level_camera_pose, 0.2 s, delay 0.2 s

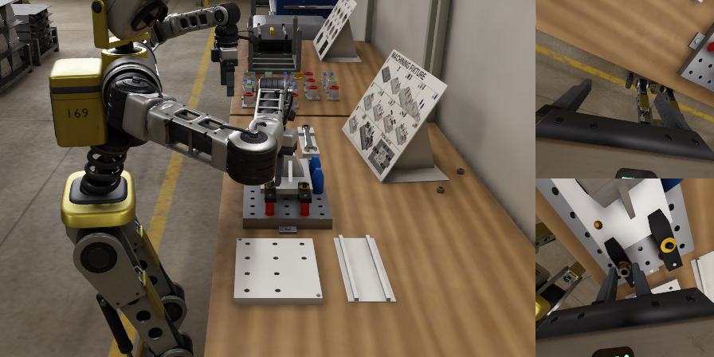R 16 592 1318, 0 100 0, 96 0 -28, 26. L -111 508 1791, 0 100 0, 21 0 -98, 110. Base. Camera 690, 1 41 91, 100 -2 0
R504648579500600500596500472026 L472627698500600500521500402110 B500500500

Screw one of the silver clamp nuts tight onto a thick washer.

R504648579500600500578500562026
